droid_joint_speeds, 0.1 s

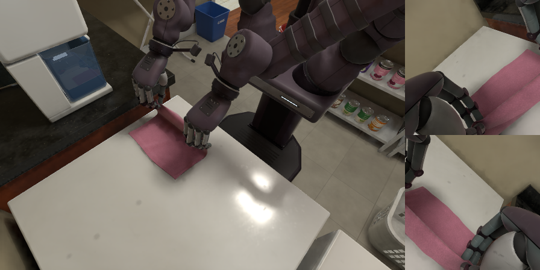R joints 8 18 10 134 -123 16 104, 559 -146 926, 0 0 -100, 99 16 0, 0, tips 14 33 140, 19 47 142, 4 45 140, -13 42 136, -27 44 121. L joints -4 27 17 132 -110 33 109, 554 30 924, 0 0 -100, -100 8 0, 0, tips 17 -37 139, 21 -52 141, 4 -49 140, -12 -45 136, -27 -47 121. Torso joints 507. Camera 807 264 1408, -44 -39 -81, -70 71 4

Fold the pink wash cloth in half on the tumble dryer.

[0.00, 0.00, 0.00, 0.00, 0.00, 0.00, 0.00, 1.00, 0.000, 0.000, 0.000, 0.000, 0.000, 0.000, 0.000, 0.000, 0.000, 0.000, 0.000, 0.000, 0.000, 0.000, 0.000, 0.00, 0.00, 0.00, 0.00, 0.00, 0.00, 0.00, 1.00, 0.000, 0.000, 0.000, 0.000, 0.000, 0.000, 0.000, 0.000, 0.000, 0.000, 0.000, 0.000, 0.000, 0.000, 0.000, 0.000]
